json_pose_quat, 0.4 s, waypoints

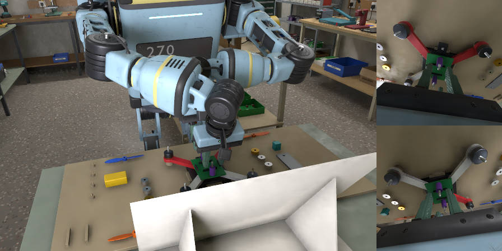R 503 -4 85, -34 -1 -94, 1 -100 0, 31. L 419 -5 88, 26 0 -97, -1 100 0, 31. Base. Camera 1126 -220 525, -87 21 -45, 26 96 -4
{"right": {"position": [0.503, -0.004, 0.085], "rotation": [0.002, 0.985, 0.006, -0.175], "gripper": 0.031}, "left": {"position": [0.419, -0.005, 0.088], "rotation": [0.129, -0.006, 0.992, -0.001], "gripper": 0.031}, "base": [0.000, 0.000, 0.000]}

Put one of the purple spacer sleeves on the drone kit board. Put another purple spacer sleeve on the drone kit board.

{"right": {"position": [0.503, -0.003, 0.062], "rotation": [0.003, 0.985, 0.006, -0.174]}, "left": {"position": [0.418, -0.004, 0.064], "rotation": [0.130, -0.006, 0.992, -0.001], "gripper": 0.041}}
